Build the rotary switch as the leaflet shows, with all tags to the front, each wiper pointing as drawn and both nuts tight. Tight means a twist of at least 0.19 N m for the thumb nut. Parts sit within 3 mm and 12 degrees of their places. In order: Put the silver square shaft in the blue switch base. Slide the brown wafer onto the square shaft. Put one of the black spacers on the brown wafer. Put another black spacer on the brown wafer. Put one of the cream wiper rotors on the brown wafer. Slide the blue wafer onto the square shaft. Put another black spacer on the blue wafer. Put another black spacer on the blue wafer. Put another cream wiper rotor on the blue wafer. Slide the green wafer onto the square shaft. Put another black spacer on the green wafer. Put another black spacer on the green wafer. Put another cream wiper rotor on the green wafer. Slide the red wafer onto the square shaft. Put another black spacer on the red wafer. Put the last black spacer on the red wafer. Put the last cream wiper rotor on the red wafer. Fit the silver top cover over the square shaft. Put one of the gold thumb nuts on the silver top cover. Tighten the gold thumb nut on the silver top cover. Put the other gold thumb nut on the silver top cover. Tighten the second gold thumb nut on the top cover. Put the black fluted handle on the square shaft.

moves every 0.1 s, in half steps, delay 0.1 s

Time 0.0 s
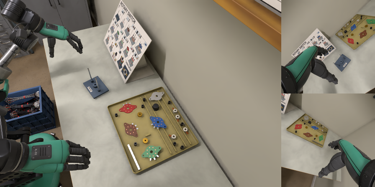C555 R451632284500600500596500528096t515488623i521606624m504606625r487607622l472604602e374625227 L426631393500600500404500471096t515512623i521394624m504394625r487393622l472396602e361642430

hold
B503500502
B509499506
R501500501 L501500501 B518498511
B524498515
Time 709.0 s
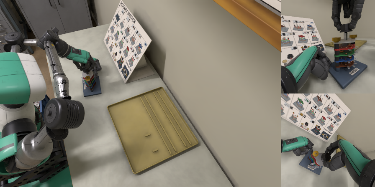C555 R437663403500600500596500527025t515526624i523565625m506566625r490542556l478542551e445626317 L442695417538567437413549499000t521456580i518452625m506457574r490460567l478461560e320676464

R500502500
R499504501
R499504501
hold
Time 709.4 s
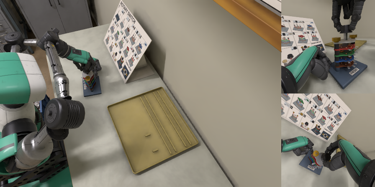C555 R437664403500600500596500527025t515526624i523565625m506566625r490542556l478542551e445626317 L442695417538567437413549499000t521456580i518452625m506457574r490460567l478461560e320676464

R499502499
R499504499
hold
hold
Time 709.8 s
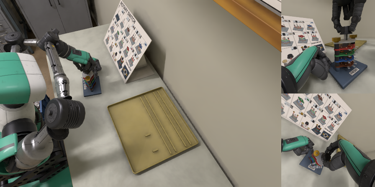C555 R437665403500600500596500527025t515526624i523565625m506566625r490542556l478542551e445626317 L442695417538567437413549499000t521456580i518452625m506457574r490460567l478461560e320676464

hold
R501500499t500515496i499493498m500491496
R501502499t500517495m500490496
R501504499
R500504500
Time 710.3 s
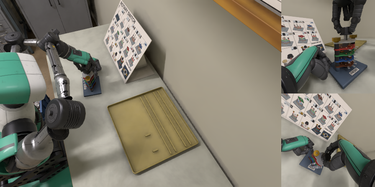C555 R437665403500600500596500527024t514526624i523564625m506565625r490542556l478542551e445626317 L442695417538567437413549499000t521456580i518452625m506457574r490460567l478461560e320676464

hold
R500502500
R500502500
R500502500
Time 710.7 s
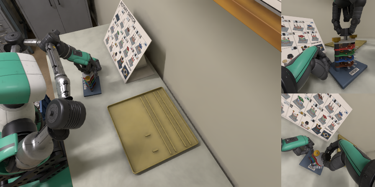C555 R437666403500600500596500527024t514526624i523564625m506565625r490542556l478542551e446627317 L442695417538567437413549499000t521456580i518452625m506457574r490460567l478461560e320676464

R499502499
R499504499
R499504499
R499504499
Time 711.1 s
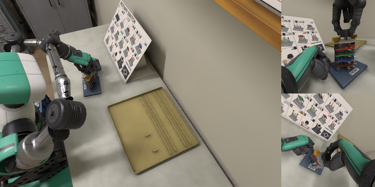C555 R437667403500600500596500527024t514526624i523564625m506565625r490542556l478542551e446627317 L442695417538567437413549499000t521456580i518452625m506457574r490460567l478461560e320676464

R500506500
R500506500
R500506500
R500506500
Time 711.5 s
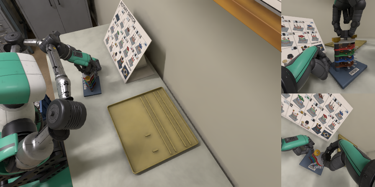C555 R437668403500600500596500527024t514526624i523564625m506565625r490542556l478542551e446627317 L442695417538567437413549499000t521456580i518452625m506457574r490460567l478461560e320676464

R500500500
hold
hold
hold
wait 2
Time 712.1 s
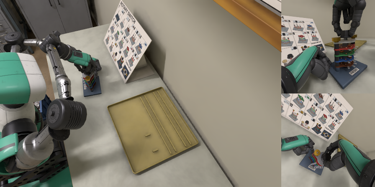C555 R437667403500600500596500527024t514526624i523564625m506565625r490542556l478542551e446627317 L442695417538567437413549499000t521456580i518452625m506457574r490460567l478461560e320676464

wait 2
Rt502517496
R500498500
R499498499
hold
R500498497
R500496497
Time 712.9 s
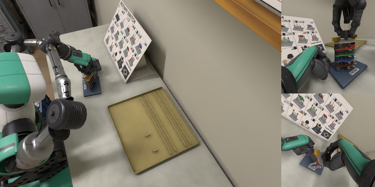C555 R437667402500600500596500527024t515526624i523564625m506565625r490542556l478542551e446627317 L442695417538567437413549499000t521456580i518452625m506457574r490460567l478461560e320676464

hold
hold
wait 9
Rt502522494i499491498m500488496
R500500500t502523493m500488495
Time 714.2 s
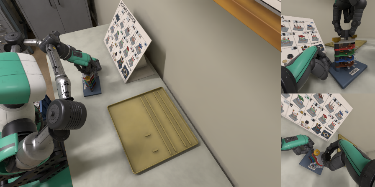C555 R437667402500600500596500527024t515526624i523564625m506565625r490542556l478542551e446627317 L442695417538567437413549499000t521456580i518452625m506457574r490460567l478461560e320676464

R501500501i499490497
R500502503
hold
R500504500
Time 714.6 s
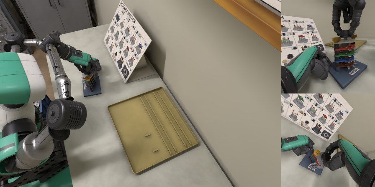C555 R437667403500600500596500527023t515526624i524564625m506565625r490542556l478542551e446627317 L442695417538567437413549499000t521456580i518452625m506457574r490460567l478461560e320676464

R500506500
hold
R499506499
hold
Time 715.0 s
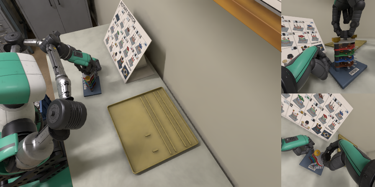C555 R437667403500600500596500527023t515526624i524564625m506565625r490542556l478542551e446627317 L442695417538567437413549499000t521456580i518452625m506457574r490460567l478461560e320676464

R499506499
R500508500
hold
R499510501
R500500500
hold
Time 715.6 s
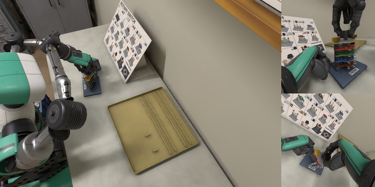C555 R437668403500600500596500527023t515526624i524564625m506565625r490542556l478542551e446627317 L442695417538567437413549499000t521456580i518452625m506457574r490460567l478461560e320676464

hold
hold
hold
hold
hold
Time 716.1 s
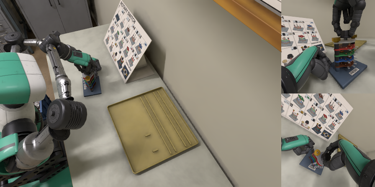C555 R437667403500600500596500527023t515526624i524564625m506565625r490542556l478542551e446627317 L442695417538567437413549499000t521456580i518452625m506457574r490460567l478461560e320676464

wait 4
Rt502514496i499494498m500493497 L500496503
Rt500502500i500499500m500499500 L499492507
Rt500499500i500501500m500501500 L499486516
R499500499t500499500i500502500m500501500 L498482520
R500492500t500499500i500502500m500502500 L496482524504496498500
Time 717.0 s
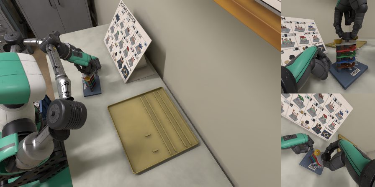C555 R437667402500600500596500527027t515524624i524565625m506566625r490542556l478542551e446627317 L442693420538567437413549499000t521456580i518452625m506457574r490460567l478461560e320675463

R500480500t500498500i500503500m500503500 L495482526508492497500
R499464499t500493500i500508500m500508500r500499502l500499502 L495482528508490497500
R498456496t500488500i500513500m500513500r500499504l500499503 L495482528508488497500
R503460491503492497500t500485500i499517500m500516500r501497505l501498506 L496484530510488496500
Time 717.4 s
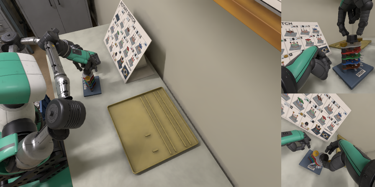C555 R437662402500600500596500527036t515520624i524571625m506572625r490542557l478541552e445627317 L441690425543569442414551497000t521456580i518452625m506457574r490460567l478461560e317675462

R507470481504484496500t500486500i499516500m500515500r500499506l500499504 L498484526510488496500
R515478461503478494500l500500503 L499484524510488496500
R521484446503476494500r500501503l500500502e525508427 L498484523511490497500
R526492441506476494500r500500502e528514419 L496486521511490497500
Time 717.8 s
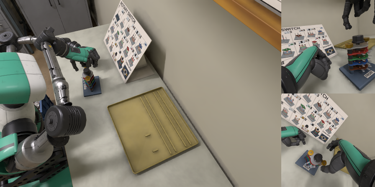C555 R439657397503600502592497538069t515505625i524588625m506588625r490540563l478540557e447626311 L441687431550572451416554493000t521456580i518452625m506457574r490460567l478461560e314674461

R524498446506476494500r500500502 L498488520510488496500
R524498454504474493500l500500501 L498488520510488496500
R525500460503474494500r500500501 L496488518508488497500
R525500460503474494500 L496488518510488498500
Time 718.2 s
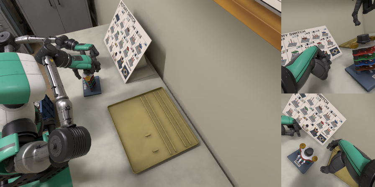C555 R445656387507600507584491554071t515504624i524589625m506589625r490540566l478540558e453630295 L441684436555574461418557491000t521456580i518452625m506457574r490460567l478461560e311673460

R522500457504474496500l500499501 L498490517511490497500
R519500457506476494500 L499492516510490496500
R520500459506476494500l501499501 L500492514510488496500
R520502461503474494500e500534436 L499492513510488496500
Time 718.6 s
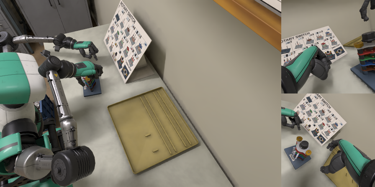C555 R449656378510599511572485568071t515504624i524589625m506589625r490540566l478539559e456638281 L440682440560575471420559488000t521456580i518452625m506457574r490460567l478461560e309672458

R520502464503474494500 L497492511508490497500
R516502469504478496500 L499494510508490497500
R514500474504482496500 L500494508508492497500
R509500481503486497500 L500496506506494497500
